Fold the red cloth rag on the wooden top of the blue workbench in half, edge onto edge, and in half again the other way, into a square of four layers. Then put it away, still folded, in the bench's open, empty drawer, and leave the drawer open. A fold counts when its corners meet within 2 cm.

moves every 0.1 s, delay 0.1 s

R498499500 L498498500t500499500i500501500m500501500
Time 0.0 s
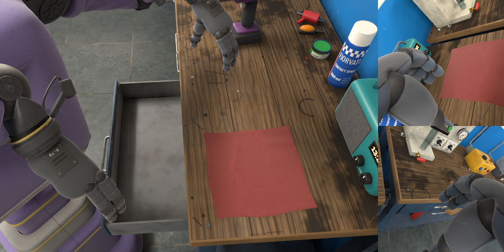C554 R459618306500600500575501434083t517489604i526592607m507592607e400575257 L509621390499600501425499566083t517511604i526408607m507408607e461622454

L504502499500497500500t500489501i500512500m500512500
L514508498500492499500
L525513497500488499500t500485501i500511500m500511500
L532517496500484499500t500487500i500511500m500511500
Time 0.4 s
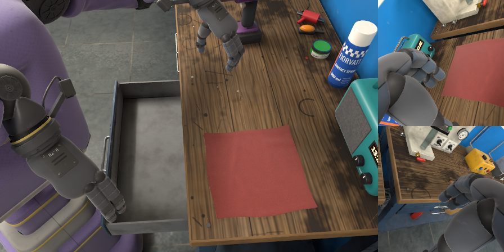C554 R459618306499600500575501434083t517489604i526592607m507592607e400575257 L515625389500600501418499558064t517499606i526420607m507420607e462621454

L536519495499482499500t500487500i500512500m500512500
L537520495499481499500t500488500i500512500m500512500
L537520495499481499500t500498500i500508500
L537520495500481499500t500491499i500506499m500503499
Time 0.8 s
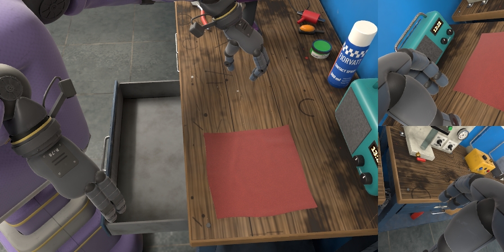C554 R459618307499600500575501434083t517489604i526592607m507592607e400575257 L531634387500600500406500534037t517486606i526433607m507433607e468616452

L536519495500482498500t500498500i500505500m500505500
L535518496499482498500t500497500
L533517497499483498500t500493499i500507499m500504500
L533517496499483499500t500499500i500501500m500501500
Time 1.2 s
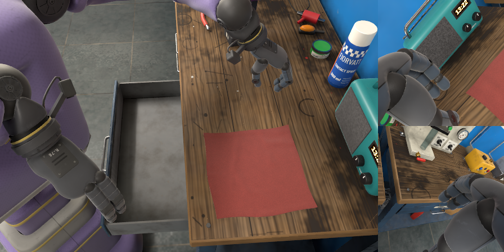C554 R459618306499600500575501434083t517489604i526592607m507592607e400575257 L547643385501600500400501508027t517481605i526439607m507439607e477610447

L531517495499484499500
L524513495500487499500
L515508496500492499500i500499500m500499500
R498498500 L506502498500496499500
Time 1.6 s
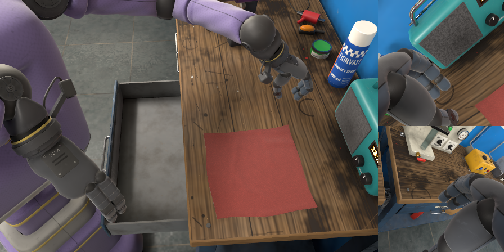C554 R459618306499600500575501434083t517489604i526592607m507592607e400575257 L558650384502600500401502489027t517481605i526438607m507438607e482618435

hold
hold
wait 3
L498497500
L497496501
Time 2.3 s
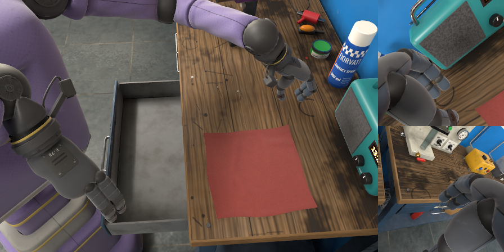C554 R459618306499600500575501434083t517489604i526592607m507592607e400575257 L559650384502600501401502488028t517482605i526438607m507438607e482619435

hold
hold
hold
L497512496
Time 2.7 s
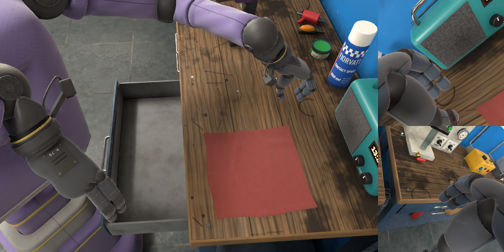C554 R459618307499600500575501434083t517489604i526592607m507592607e400575257 L558649384502600501401503488028t517482605i526438607m507438607e482618435

L496526492
L495536489
L495539489
L497534491
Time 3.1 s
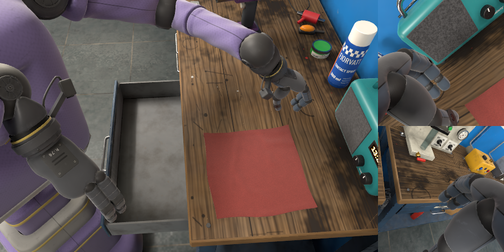C554 R459618307499600500575501434083t517489604i526592607m507592607e400575257 L557662380502600500401502488028t517482605i526438607m507438607e480625432

L499526495
L501518498
L502515501
L504513503
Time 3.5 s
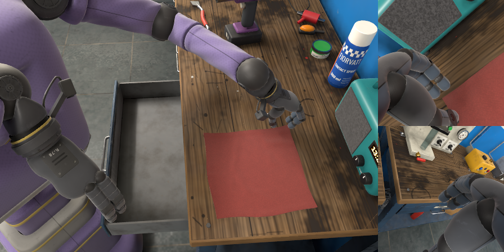C554 R459618307499600500575501434083t517489604i526592607m507592607e400575257 L557673379502600501401502488028t517482605i526438607m507438607e479629429

L504512503
L502506502
hold
L499498500
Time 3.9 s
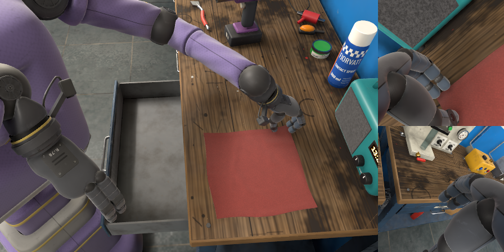C554 R459618306499600500575501434083t517489604i526592607m507592607e400575257 L559678380502600500401502488028t517482606i526438607m507438607e478630428

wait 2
L498500500
L498502500
Lt500499500
L499502500
hold
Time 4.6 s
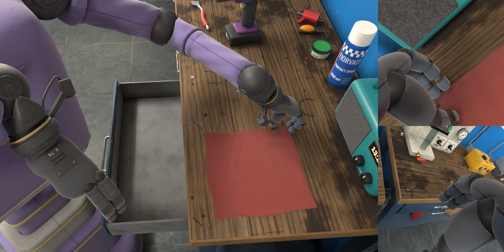C554 R458618306499600500575501434083t517489604i526592607m507592607e400575257 L559678380503600500401503488028t517482605i526438607m507438607e478630428

hold
Lt501494500i500505500m500505500
Lt500495500
Lt500495500i500505500m500505500
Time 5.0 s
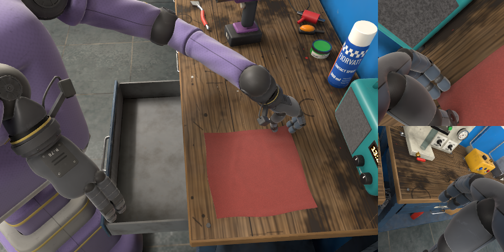C554 R459618306499600500575501434083t517489604i526592607m507592607e400575257 L559678380502600500401502488023t516480606i526442607m507442607e478630427

Lt500495500i500505500m500505500
Li500505500m500505500
Lt501495500i500505500m500505500
Lt501494500i500505500m500505500
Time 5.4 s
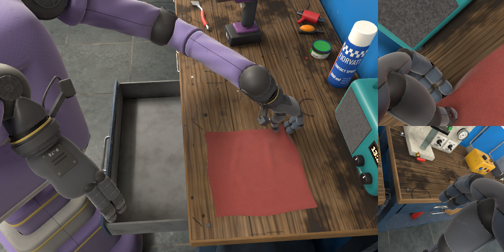C554 R459618306499600500575501434083t517489604i526592607m507592607e400575257 L559678380502600500401502488015t516478606i526447607m507447607e478630427

Lt501494500i500505500m500505500
Lt500493500i500505500m500505500
Lt500493500i500505500m500505500
Lt500493499i500505500m500505500
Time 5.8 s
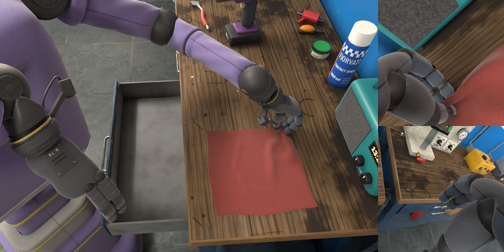C554 R459618306499600500575501434083t517489604i526592607m507592607e400575257 L559678380502600500401502488004t516473607i526453607m507453607e478630427

Lt501491499i500505500m500505500
Lt501495499
Lt502482494i500509495m500505497
Lt504469486i500518488m500511494
Lt505461478i500524483m500514492
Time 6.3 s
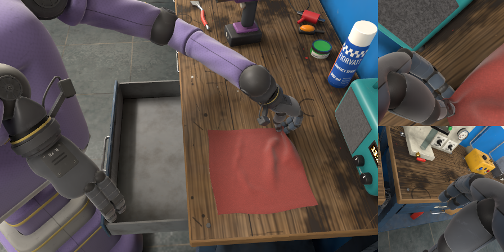C554 R459618307499600500575501434083t517489604i526592607m507592607e400575257 L559678380502600500401502488000t517470606i526457607m507457607e478630427

hold
L497502500i500523484
L496502500
L495502500
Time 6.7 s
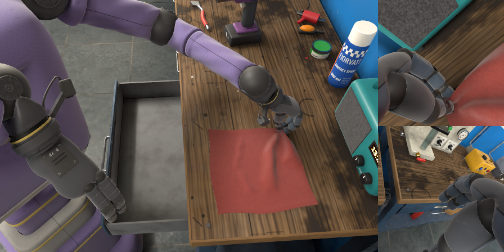C554 R459618307499600500575501434083t517489604i526592607m507592607e400575257 L559678380503600500401503488000t516468606i526457607m507457607e478630427

L494502500
L494502500
L494502500
hold
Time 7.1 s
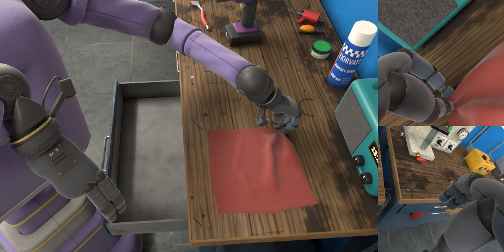C554 R459618307499600500575501434083t517489604i526592607m507592607e400575257 L558678379503600500401503488000t516468606i526457607m507457607e478630428

L495502500
hold
hold
hold
L491491498500500499500
